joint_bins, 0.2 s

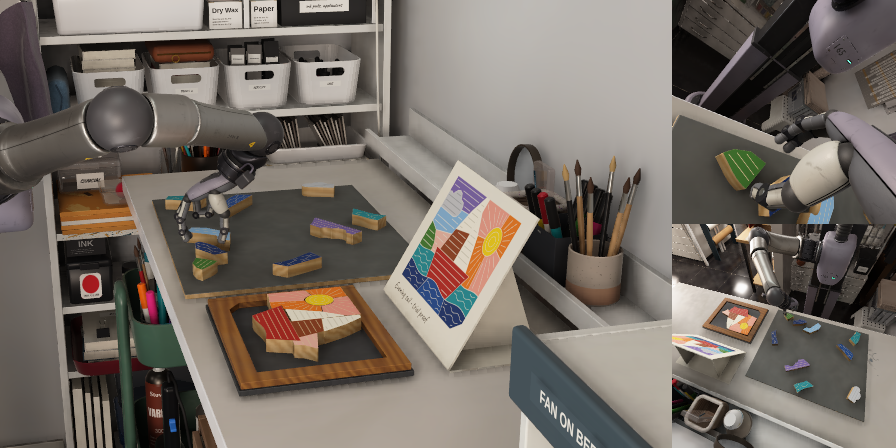R joints 125 46 48 98 -33 -89 -116, 394 -151 74, -1 0 -100, -87 49 1, 46, tips 13 10 104, 20 69 106, 5 69 105, -9 34 55. Torso joints 771. Base. Camera 120 -1856 675, 27 91 -32, 96 -28 0

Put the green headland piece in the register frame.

128 127 128 128 128 129 128 147 128 128 128 128 128 128 128 128 128 128 128 128 128 128 128 128
